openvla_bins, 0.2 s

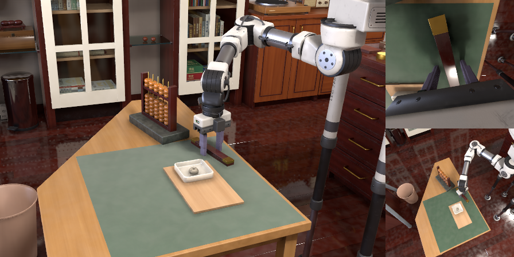R 58 65 1390, -2 91 41, 82 -22 53, 50. Base. Camera 631, 3 -92 -40

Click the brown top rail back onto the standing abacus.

128 128 128 128 128 128 22 128 128 128
